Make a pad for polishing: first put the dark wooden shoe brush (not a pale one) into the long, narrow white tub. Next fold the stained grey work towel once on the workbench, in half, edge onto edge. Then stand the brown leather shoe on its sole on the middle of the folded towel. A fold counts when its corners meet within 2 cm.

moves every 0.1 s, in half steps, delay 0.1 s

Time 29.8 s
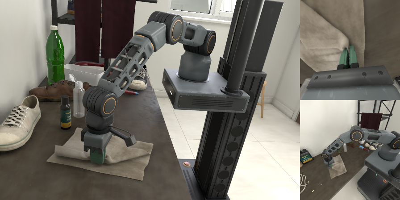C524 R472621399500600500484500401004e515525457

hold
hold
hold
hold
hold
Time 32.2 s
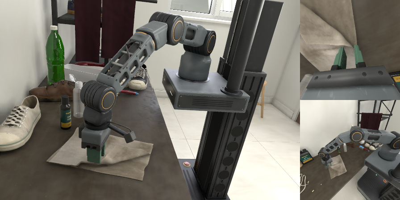C524 R472614396500600500486500401024e516523456

R532488571500450500500
R533494575500448500500
R533498575502450500500
R531498566502456500500
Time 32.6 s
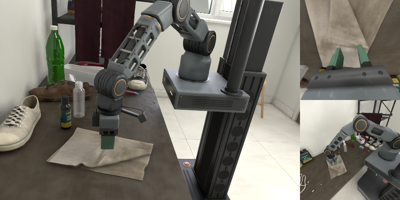C524 R478610410500600499522500402041e519506463

R525498553502464498500
R518498536500474498500
R509500520500486500500
R505500509500494500500
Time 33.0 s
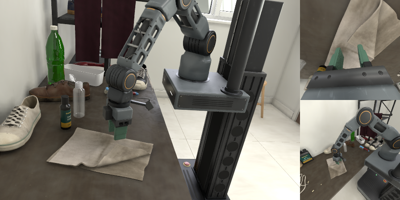C524 R484610421500600500548500412041e521498467

hold
R500500502
hold
hold
R501510496504500501500
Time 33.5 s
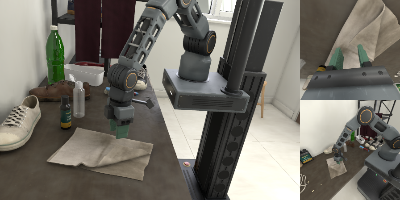C524 R484610423500600500550500413041e521497468

R501524492506500503500
R502536488507502505500
R502540488508502503500
R501534492506500503500
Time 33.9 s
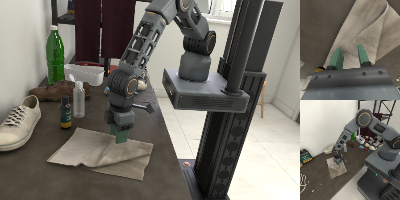C524 R484615421498600504549504413041e520501465

R500526498
R500518500
R500514500
R500508500498500500497
